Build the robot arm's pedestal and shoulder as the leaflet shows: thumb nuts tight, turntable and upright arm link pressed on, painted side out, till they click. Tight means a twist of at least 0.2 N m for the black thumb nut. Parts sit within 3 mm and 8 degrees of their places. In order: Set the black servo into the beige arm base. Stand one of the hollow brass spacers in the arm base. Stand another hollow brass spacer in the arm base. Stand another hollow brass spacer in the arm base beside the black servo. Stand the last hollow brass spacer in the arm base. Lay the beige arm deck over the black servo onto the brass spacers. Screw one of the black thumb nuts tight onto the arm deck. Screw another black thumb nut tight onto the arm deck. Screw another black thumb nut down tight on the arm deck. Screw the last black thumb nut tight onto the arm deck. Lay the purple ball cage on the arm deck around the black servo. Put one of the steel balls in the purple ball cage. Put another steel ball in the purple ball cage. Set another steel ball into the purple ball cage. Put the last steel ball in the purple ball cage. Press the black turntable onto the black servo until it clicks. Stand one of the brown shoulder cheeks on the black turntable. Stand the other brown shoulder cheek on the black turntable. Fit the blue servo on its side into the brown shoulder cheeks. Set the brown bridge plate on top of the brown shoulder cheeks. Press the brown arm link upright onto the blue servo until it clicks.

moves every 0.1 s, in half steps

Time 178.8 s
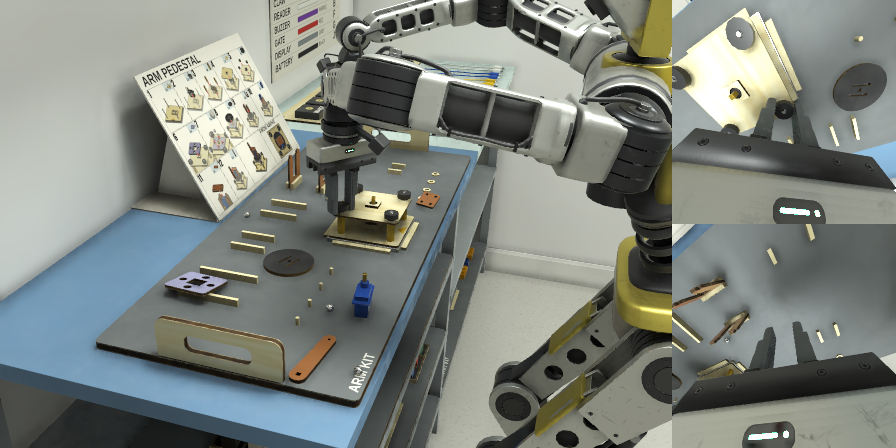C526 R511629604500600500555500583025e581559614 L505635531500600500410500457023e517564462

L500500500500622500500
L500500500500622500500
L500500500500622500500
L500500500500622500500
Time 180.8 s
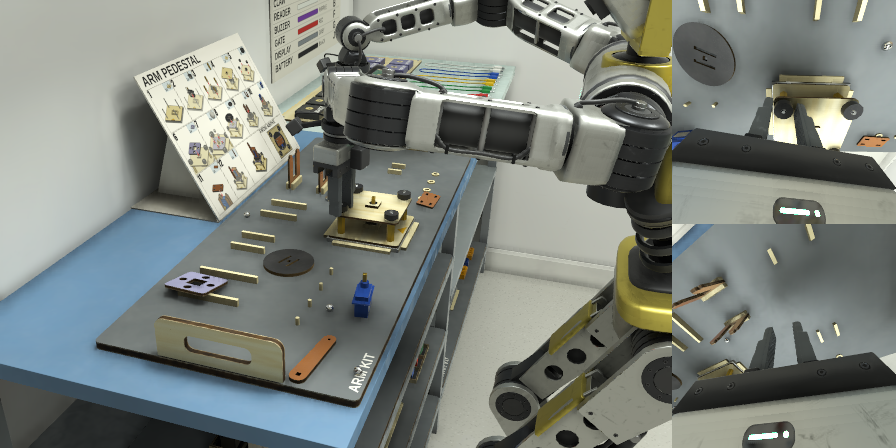C526 R511629604500600500555500583025e581559614 L505636531500600500550500586030e516569461

L498500499500378500500
L500500500500378500500e502488504
L500500500500378500500
L500500500500380500500
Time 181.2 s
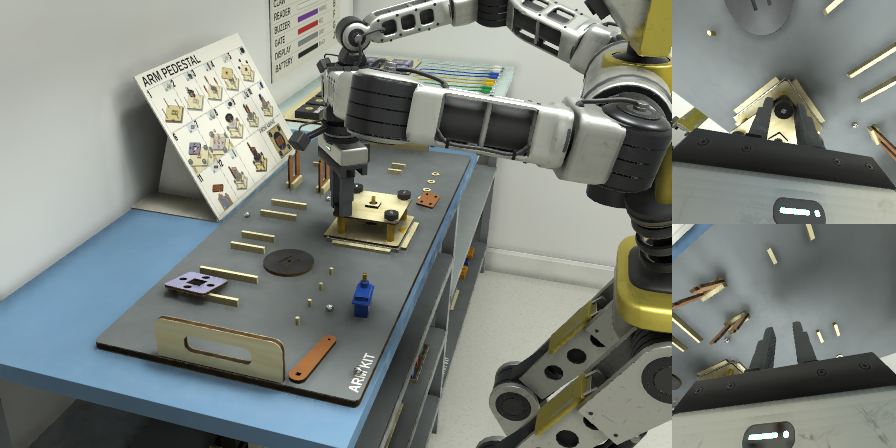C526 R511629604500600500555500583025e581559614 L505636531500600500464500593030e517567461

L500500500500380500500
L500500500502378501500
L500500500502378501500e503484503
L500500500500378500500
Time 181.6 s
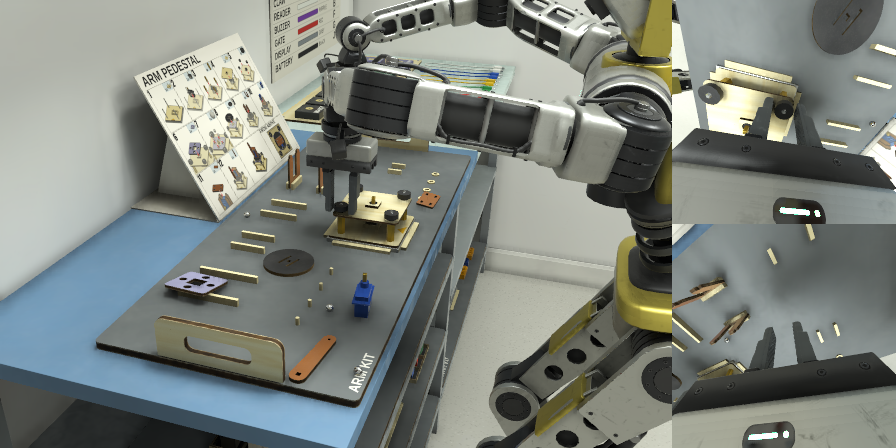C526 R511629604500600500555500583025e581559614 L505636531500600500402500520030e517565461

L500500500500378500500
L502500501500378500500
L500500500500380500500
L500500500500380500500e505480507
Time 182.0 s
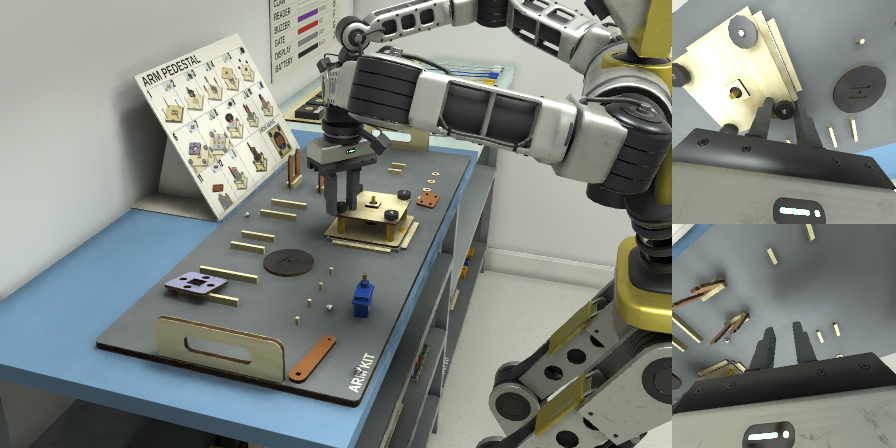C526 R511629604500600500555500583025e581559614 L505636531500600500417500445030e518563462

L500498500500378500500
L500500500500378500500
L500500500500378500500
L500500500500378500500
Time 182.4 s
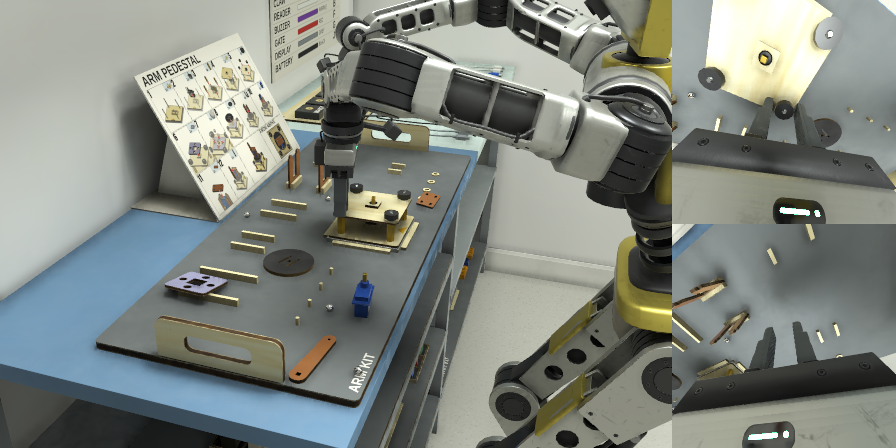C526 R511629604500600500555500583025e581559614 L505636531500600500502500400030e519559463

L500500500500378500500
L500500500500380500500
L501500498500380500500
L500500500500382500500e509476511
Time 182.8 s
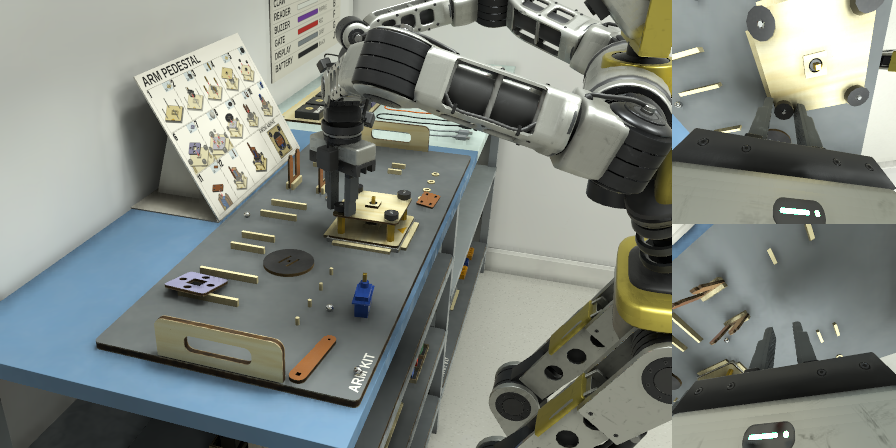C526 R511629604500600500555500583025e581559614 L505636531500600500579500438030e520556464

L500500500500398500500
L500500500500420500500
L500500500500454500500
hold
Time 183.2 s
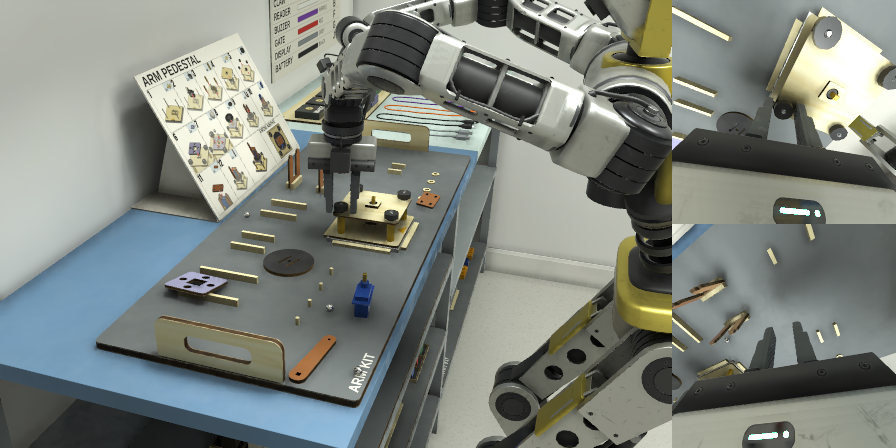C526 R511629604500600500555500583025e581559614 L505636531500600500600500492030e521553466

hold
hold
L500500500500530500483
L500500500500564500500
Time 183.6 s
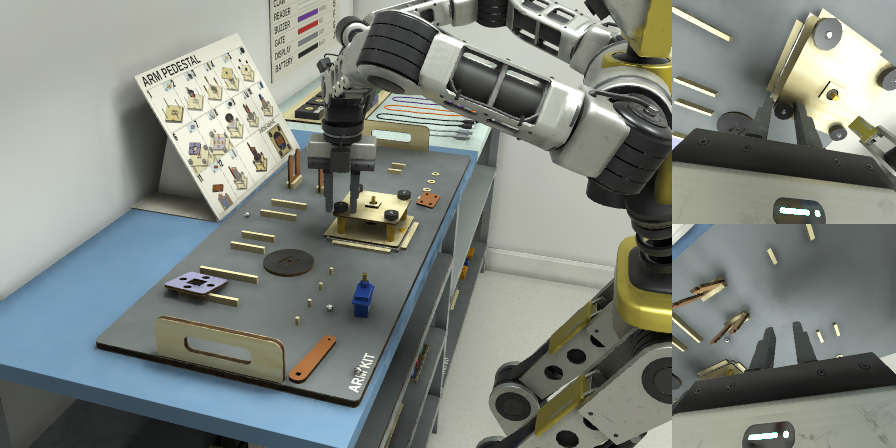C526 R511629604500600500555500583025e581559614 L505636531499600500599501485024e521553466

L501500498500592500500
L500500500500610500500
L500500500498620499500
L500500500500622500500
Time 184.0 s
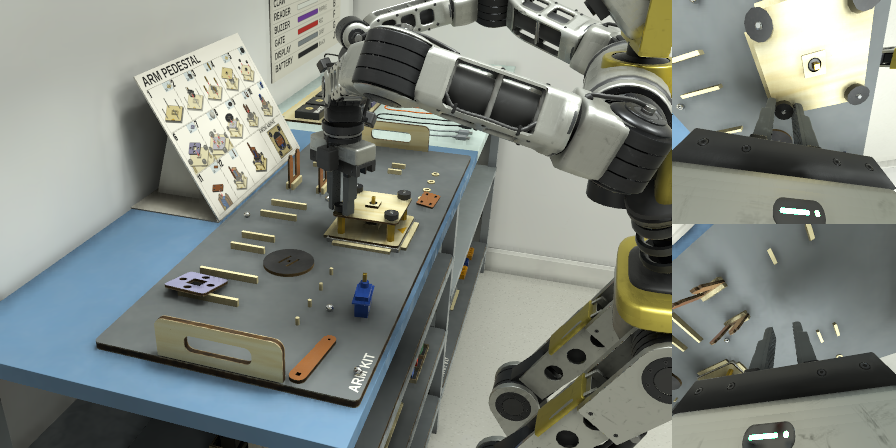C526 R511629604500600500555500583025e581559614 L505636531500600500561500421024e519557464

L500500500500622500500
L500500500500622500500
L500500500500622500500e497510497
L500500500500620500500
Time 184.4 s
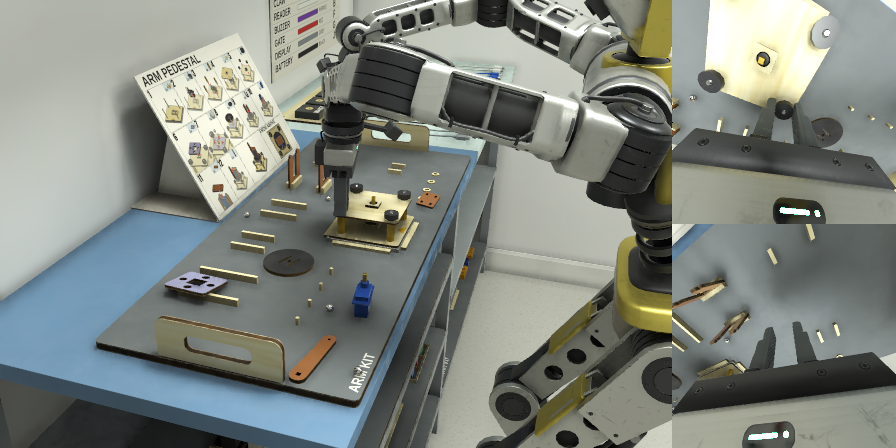C526 R511629604500600500555500583025e581559614 L505636531500600500476500403024e518561463

L500500500500620500500
L500500500500622500500
L499500502500622500500
L499500502500622500500
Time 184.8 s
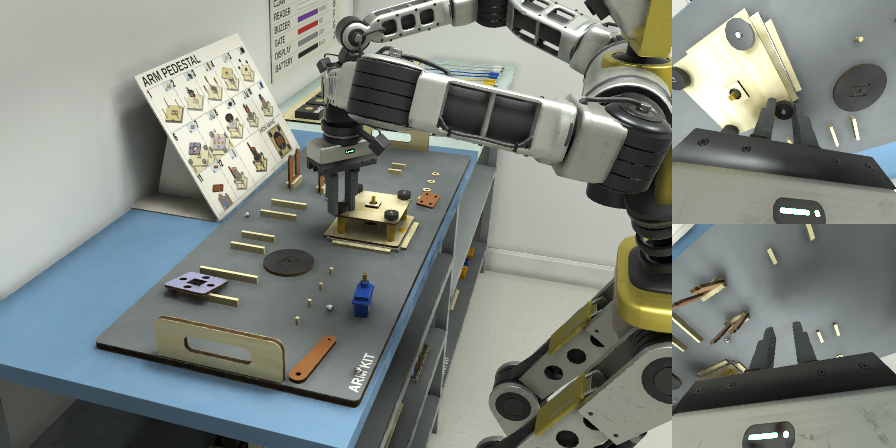C526 R511629604500600500555500583025e581559614 L505636531500600500410500457024e517564462

L499500502500622500500
L502500501500622500500e499506502
L502500501500622500500
L502500501500622500500
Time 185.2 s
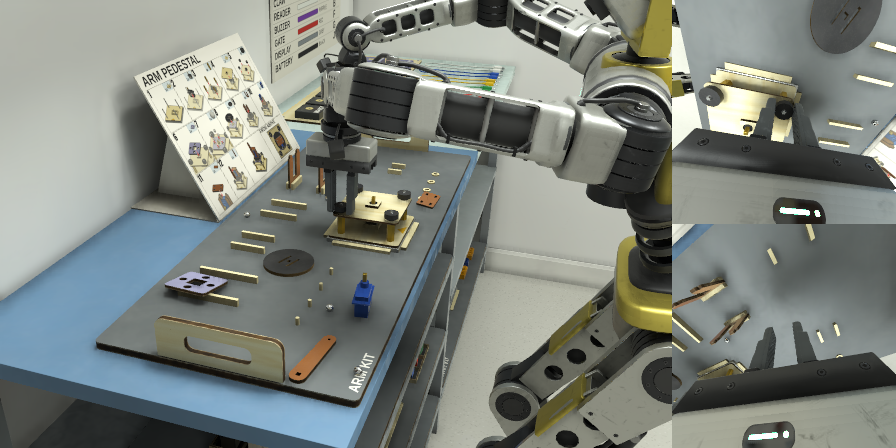C526 R511629604500600500555500583025e581559614 L505636531500600500410500543024e517566461

L502500501500622500500
L502500501500622500500
L502500501500622500500e500504497
L502500501500622500500
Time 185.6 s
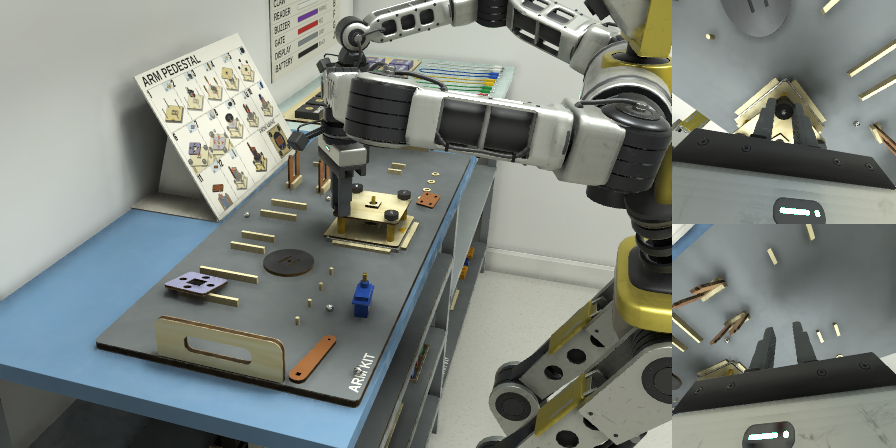C526 R511629604500600500555500583025e581559614 L505636531500600500477500597024e517568461

L502500501500622500500
L502500501500622500500
L502500501500622500500
L503500500500618500500
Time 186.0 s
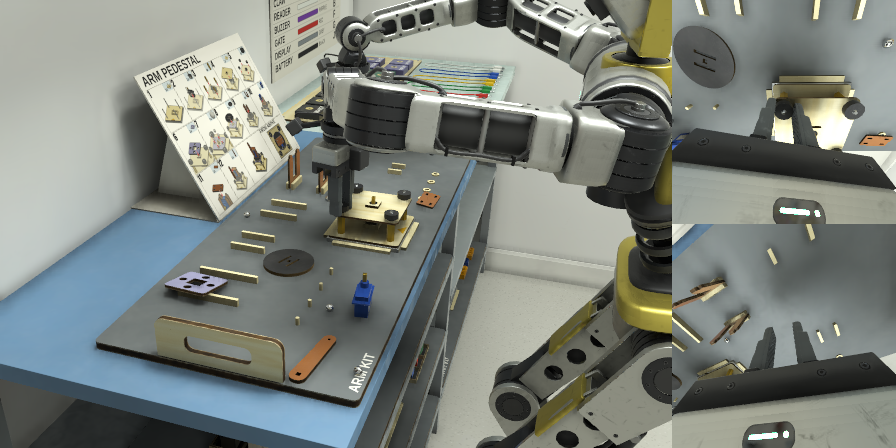C526 R511629604500600500555500583025e581559614 L505636531500600500562500579024e516571461

L501500498500602500500e500500497
L501500498500574500514
L501500498500518500507
L500500500500460500500
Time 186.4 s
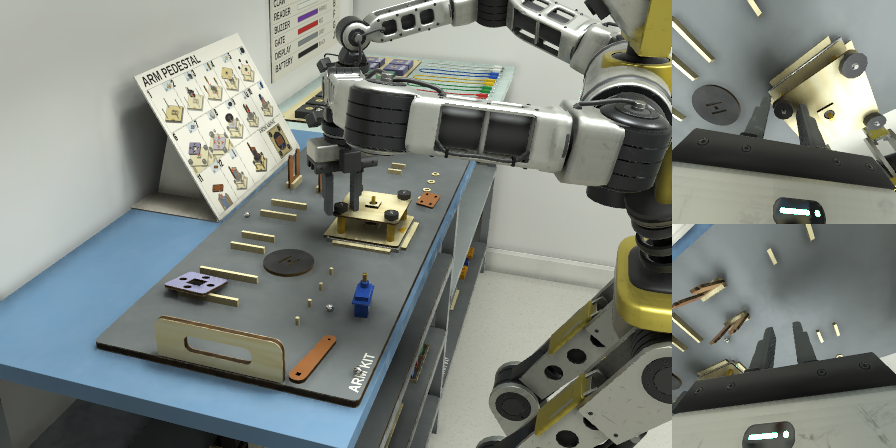C526 R511629604500600500555500583025e581559614 L505636531500600500592500539030e516571460

L499500502500418500500
L500500500500396500500
L500500500500388500500
L500500500500388500500e502488501
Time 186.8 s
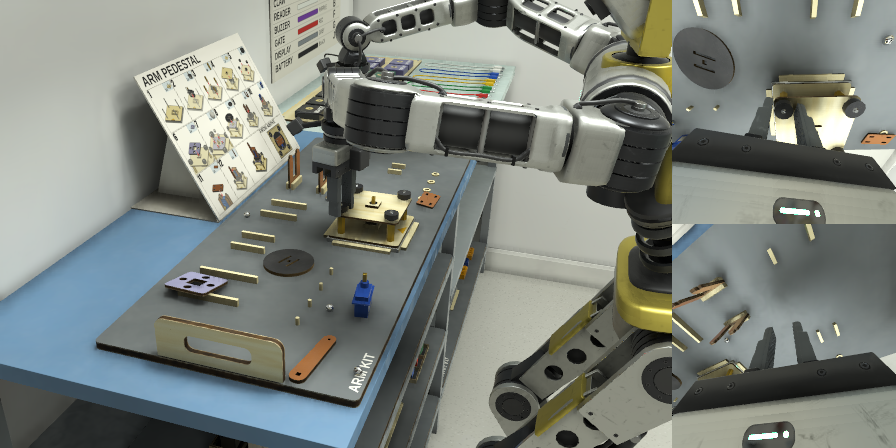C526 R511629604500600500555500583025e581559614 L505636531500600500545500589031e516570461

L500500500500388500500
L500500500500388500500
L500500500500386500500
L500500500500386500500
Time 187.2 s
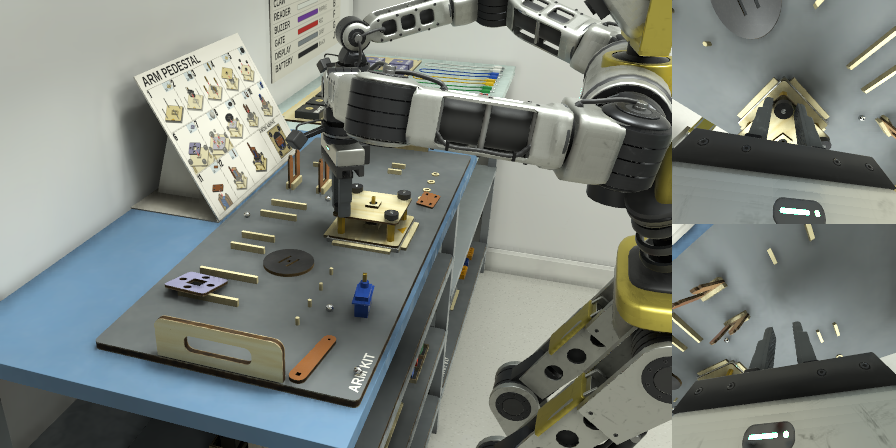C526 R511629604500600500555500583025e581559614 L505636531500600500475500597031e517568461

L500500500500388500500e503486500
L500500500500388500500
L500500500500388500500
L500500500500388500500
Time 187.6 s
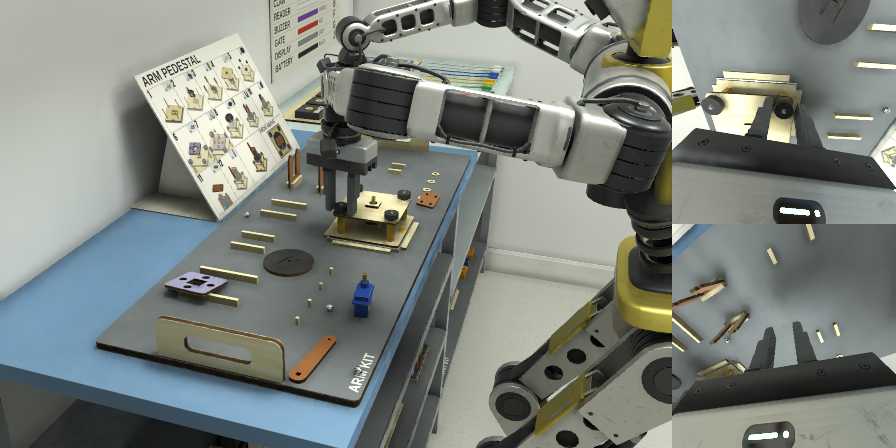C526 R511629604500600500555500583025e581559614 L505636531500600500407500538031e517566461

L500500500500386500500
L500500500500386500500
L500500500499388502500
L500500500499388502500e505480507
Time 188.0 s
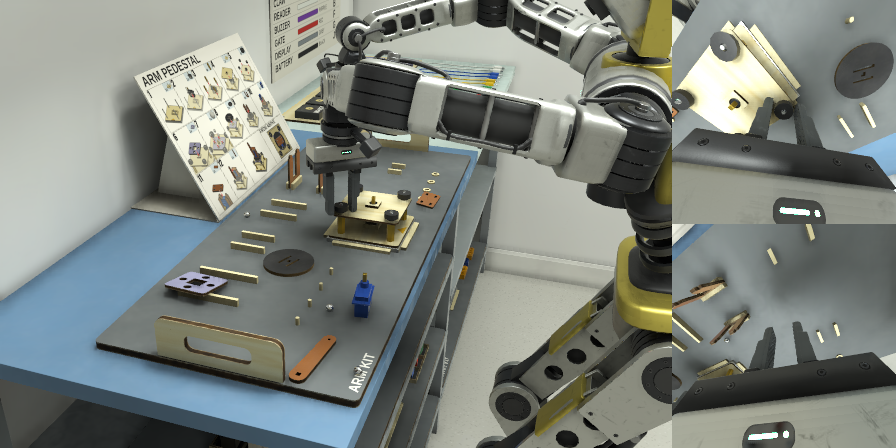C526 R511629604500600500555500583025e581559614 L505636531500600500410500457031e517565462

L500500500500388500500
L500500500500386500500
L500500500500386500500
L500500500500390500500
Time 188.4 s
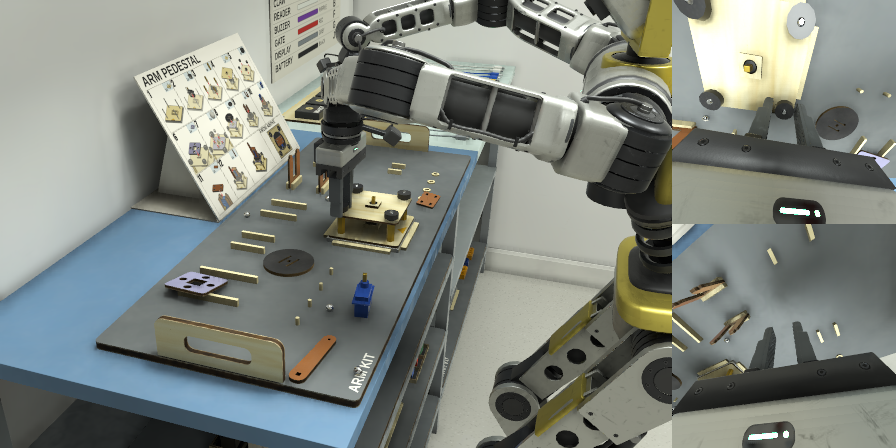C526 R511629604500600500555500583025e581559614 L505636531500600500471500404031e518561463

L500500500500406500500
L500500500500432500483
L500500500500486500500
L500500500500540500500
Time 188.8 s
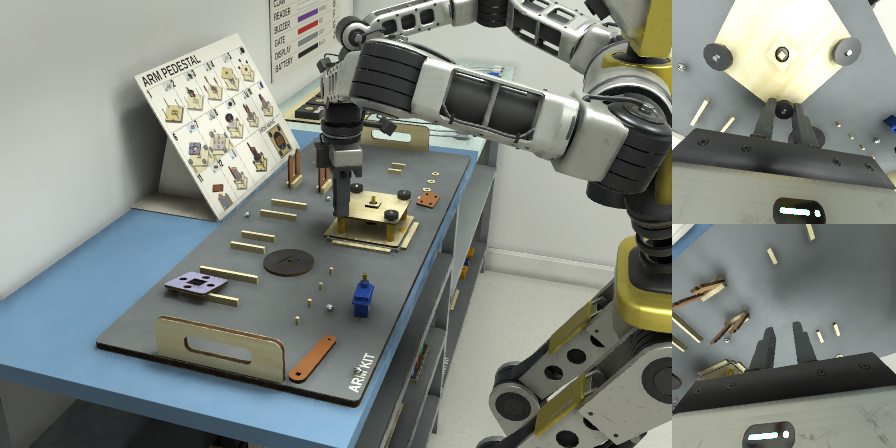C526 R511629604500600500555500583025e581559614 L505636531500600500516500401023e518560463

L500500500500580500500
L500500500500602500500e498506496
L500500500500610500500
L500500500500610500500
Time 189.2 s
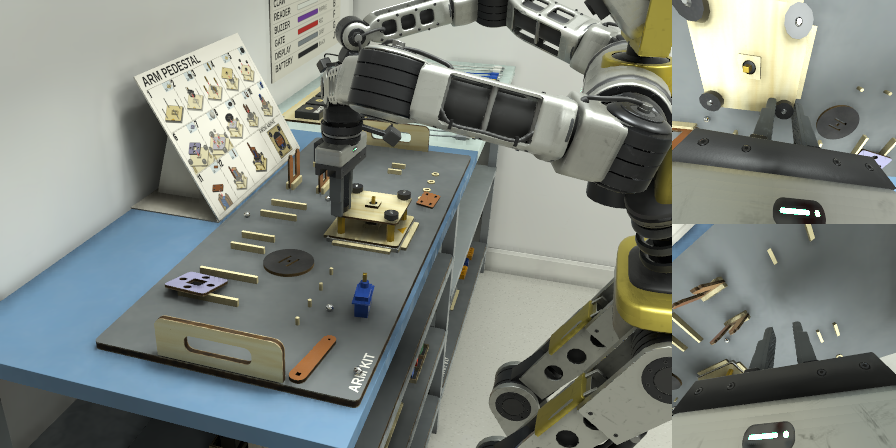C526 R511629604500600500555500583025e581559614 L505636531500600500451500413023e518562463

L500500500500610500500
L500500500500610500500
L500500500500610500500
L500500500500612500500
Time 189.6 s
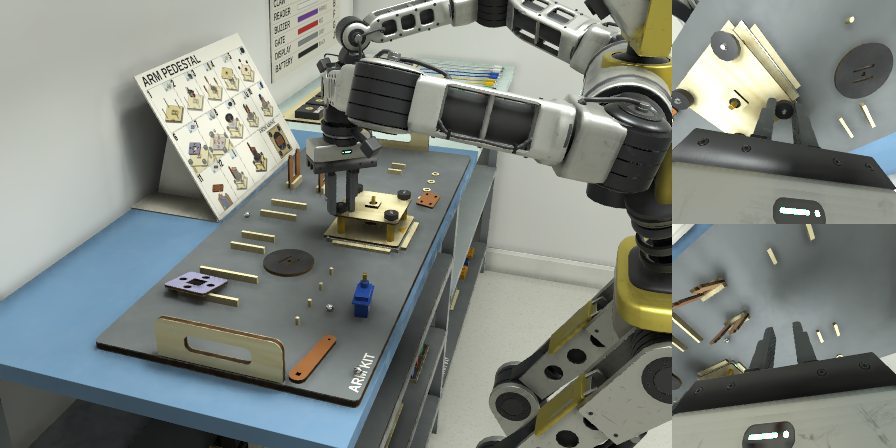C526 R511629604500600500555500583025e581559614 L505636531500600500403500476023e517565462

L500500500500612500500e498508499
L500500500500612500500
L500500500500610500500
L500500500500608500500
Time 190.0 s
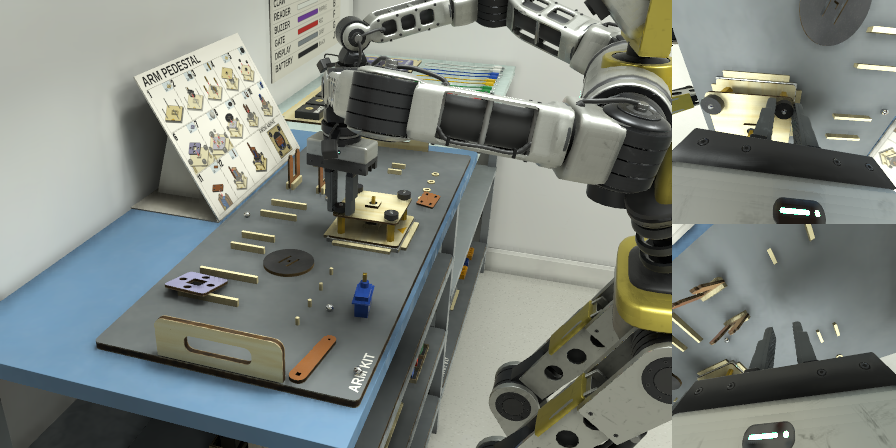C526 R511629604500600500555500583025e581559614 L505636531500600500416500554023e517567461

L500500500500602500500
L500500500500592500500e500502497
L500500500500574500500
L500500500500556500500
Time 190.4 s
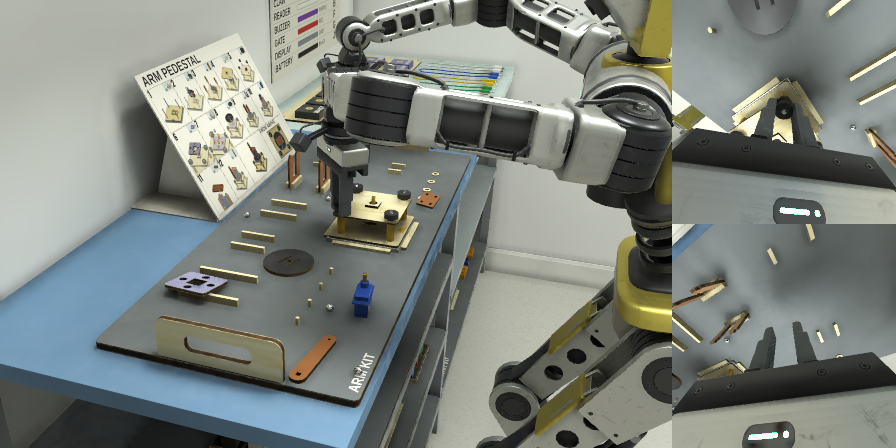C526 R511629604500600500555500583025e581559614 L505636531499600500466500594022e517568461

L500500500500534500500
hold
hold
L500500500500538500500
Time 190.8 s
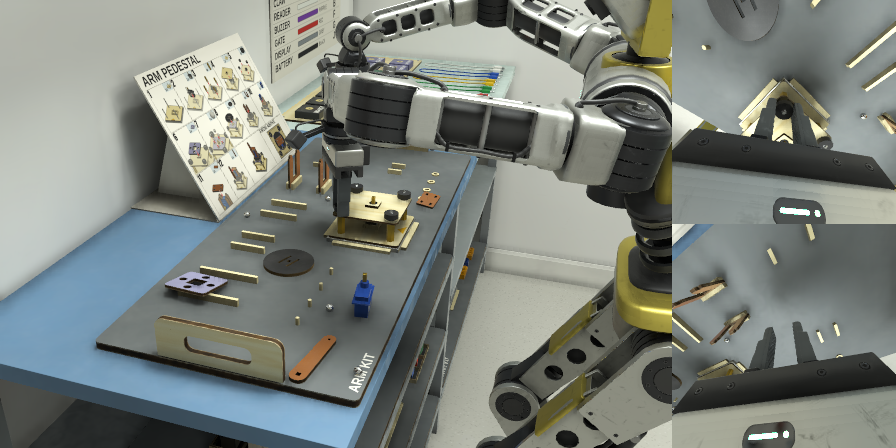C526 R511629604500600500555500583025e581559614 L505636531500600500479500598022e516569461

L500500500500574500500
L500500500500594500500
L500500500500596500500
L502500501500586500500
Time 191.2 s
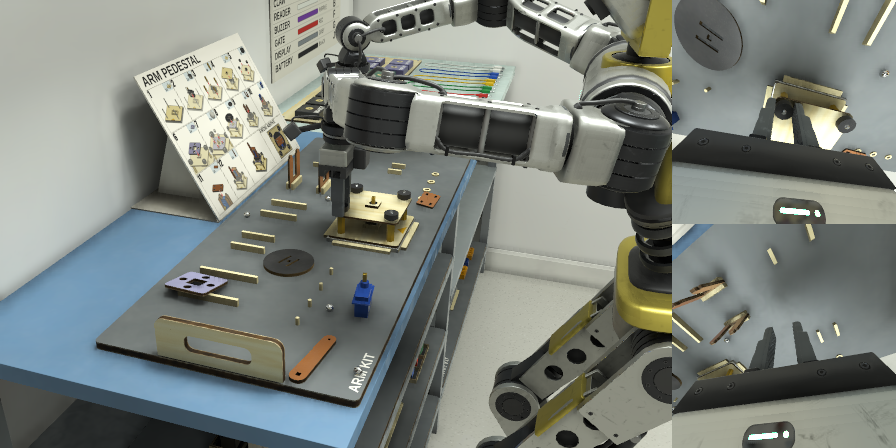C526 R511629604500600500555500583025e581559614 L505636531500600500537500593024e516570460

L503500500500568500500e500496503
L500500500500540500500
L500500500500516500514
L500500500500506500513
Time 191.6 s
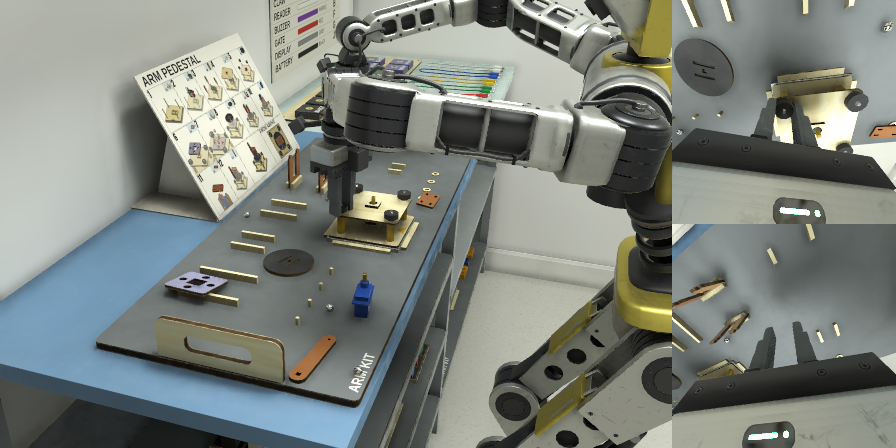C526 R511629604500600500555500583025e581559614 L505636531500600500563500578024e516570460

hold
hold
hold
hold
L500498500
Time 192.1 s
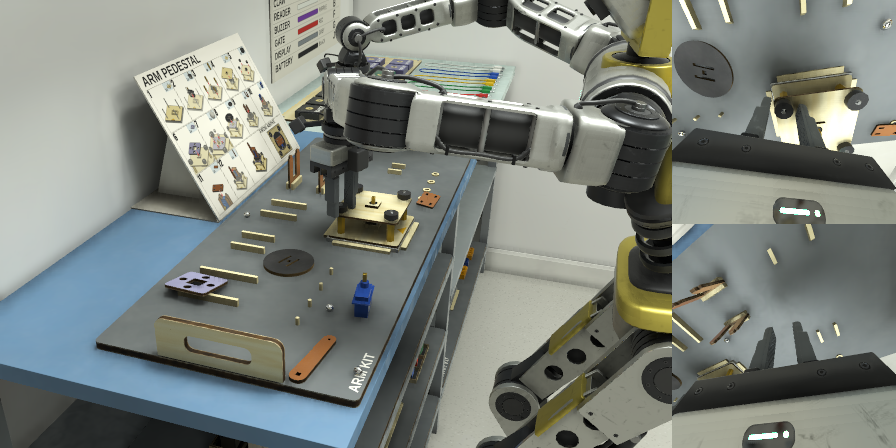C526 R511629604500600500555500583025e581559614 L505636531500600500564500577035e516570460

L500488500
L498474499500500500504
L488472492500496500500
L478478483499490502507
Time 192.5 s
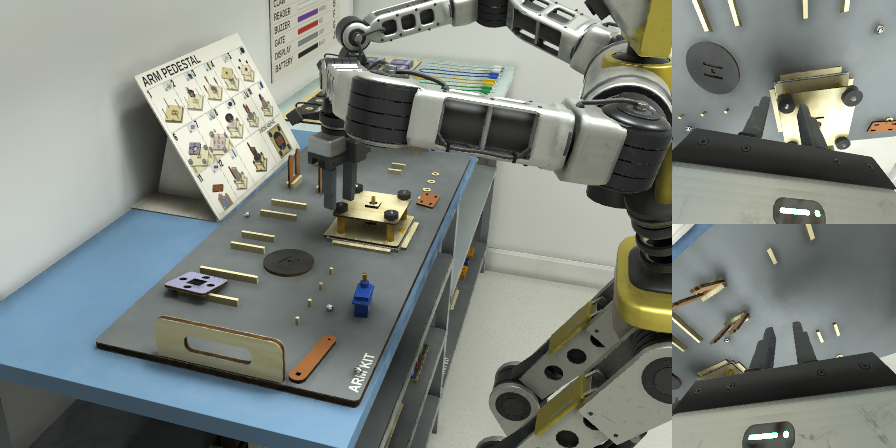C526 R511629604500600500555500583025e581559614 L503631530500600500563500578043e516568459

L460486470496472502500
L444490457496452502507
L433496450495436503500
L430502447493430505508
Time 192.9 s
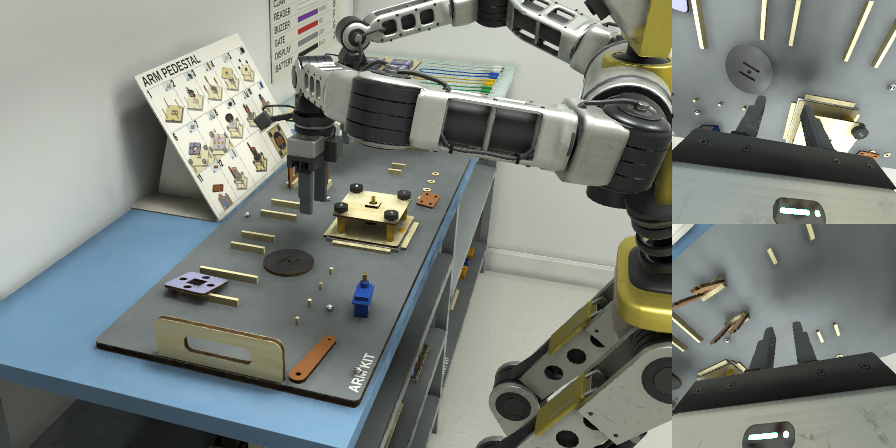C526 R511629604500600500555500583025e581559614 L493630522499600497536503593049e517567456

L430506447493426508500
L430506447495426509507
L431508445494426510500
L429510444494426510507
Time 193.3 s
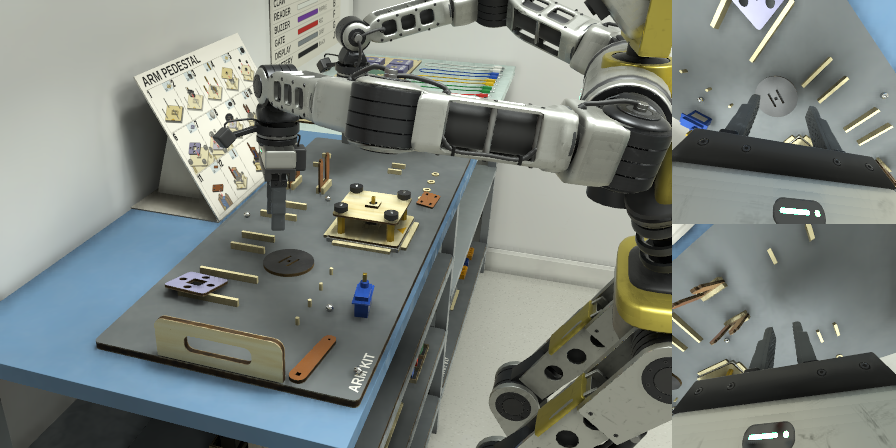C526 R511629604500600500555500583025e581559614 L476631509496599490475509596072e517568454

L430512447495426512500
L430516447497428513508
L432518447497428513500
L432518447495428515505
